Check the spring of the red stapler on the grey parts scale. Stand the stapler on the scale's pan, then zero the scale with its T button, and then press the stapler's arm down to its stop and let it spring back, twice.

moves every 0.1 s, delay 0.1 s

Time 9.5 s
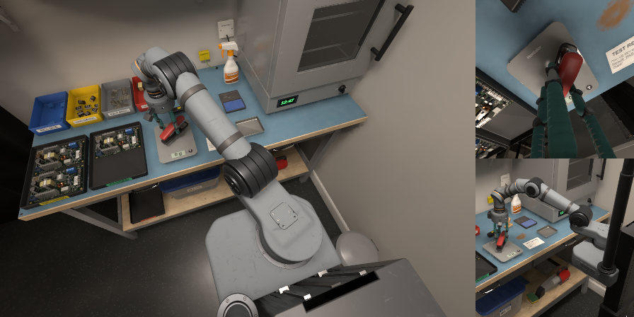C559 R430684398500600500592500540050e465586357

R499510500
R500507500
hold
hold
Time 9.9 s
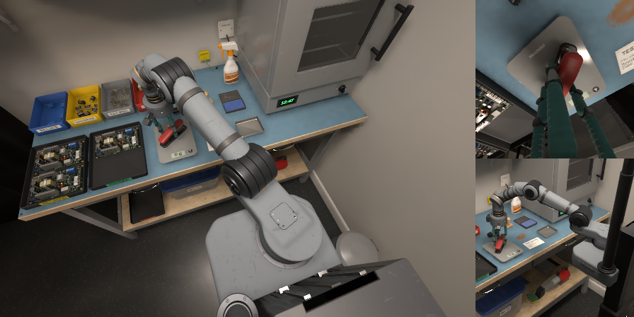C559 R428689397500600500592500540050e463589357

hold
R500500500500500500520
R500501500
hold
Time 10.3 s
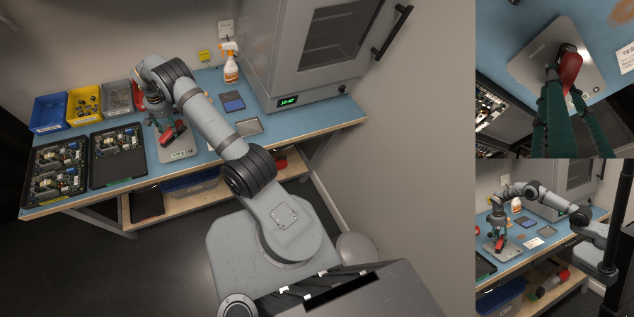C559 R428689397500600500592500540051e463589357

hold
hold
hold
hold
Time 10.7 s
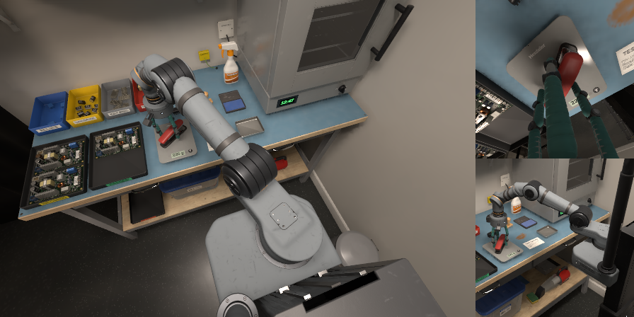C559 R428689397500600500592500540070e463589357

hold
R500494499
R500486499
R501476499
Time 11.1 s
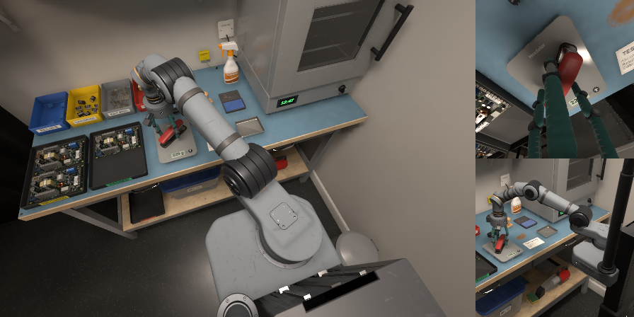C559 R428688397500600500592500540070e463588357

R502470499499500500484
R508474493
R517484486500500499470
R527493476
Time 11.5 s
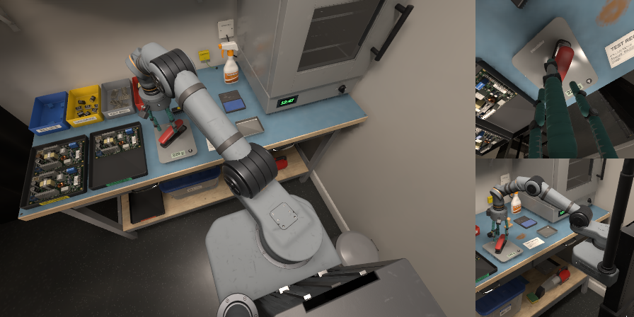C559 R430677396499600500592501540062e466580355

R534498469500500500469
R538502467
R537506468499500499472
R528515475
